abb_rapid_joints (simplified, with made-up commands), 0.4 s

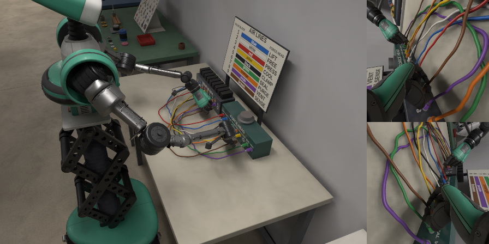R joints 41 41 -48 65 93 -48 -107, 586 -256 39, 52 -6 -85, 0 100 -7, 0, tips 17 35 106, 19 56 108, 7 45 64, -10 43 57, -22 42 52. L joints 43 17 -52 67 53 -46 -74, 588 31 39, 54 12 -83, 1 99 15, 0, tips 17 -36 107, 19 -56 109, 6 -44 63, -10 -43 56, -22 -42 51. Torso joints 351. Base. Camera 6 -1169 982, 27 74 -61, 94 -35 0
T_ROB_R: MoveAbsJ [40.9,41.3,-47.7,64.7,93.0,-47.9,-106.9], v10, fine, tool0;
T_ROB_R: g_MoveTo 0.2;
T_ROB_R: Set_thumb [17.3,35.0,106.4];
T_ROB_R: Set_index [18.6,55.5,108.4];
T_ROB_R: Set_middle [6.6,44.9,63.8];
T_ROB_R: Set_ring [-10.0,42.8,56.8];
T_ROB_R: Set_little [-22.1,41.8,51.8];
T_ROB_L: MoveAbsJ [42.6,17.1,-51.9,67.5,53.3,-46.5,-73.8], v10, fine, tool0;
T_ROB_L: g_MoveTo 0.0;
T_ROB_L: Set_thumb [17.3,-35.7,106.9];
T_ROB_L: Set_index [18.6,-55.6,108.8];
T_ROB_L: Set_middle [6.4,-44.4,62.9];
T_ROB_L: Set_ring [-10.0,-43.2,56.4];
T_ROB_L: Set_little [-21.6,-41.9,51.3];
Set_torso [350.9];
Set_base [0.0,0.0,0.0];

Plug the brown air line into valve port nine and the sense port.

T_ROB_R: MoveAbsJ [41.7,40.5,-47.8,63.4,92.9,-48.5,-107.5], v20, fine, tool0;
T_ROB_R: g_MoveTo 0.0;
T_ROB_R: Set_thumb [17.5,39.3,104.4];
T_ROB_R: Set_index [19.4,50.5,105.3];
T_ROB_R: Set_middle [6.6,44.2,64.1];
T_ROB_R: Set_ring [-10.0,42.9,56.8];
T_ROB_R: Set_little [-21.3,41.4,51.4];
T_ROB_L: MoveAbsJ [43.2,16.5,-51.8,66.2,53.7,-46.4,-74.4], v20, fine, tool0;
T_ROB_L: g_MoveTo 0.4;
T_ROB_L: Set_thumb [18.2,-40.3,104.5];
T_ROB_L: Set_index [19.5,-50.5,105.8];
T_ROB_L: Set_middle [6.4,-45.0,64.4];
T_ROB_L: Set_ring [-10.1,-42.8,57.1];
T_ROB_L: Set_little [-21.6,-40.9,52.3];
Set_base [0.1,0.0,0.0];
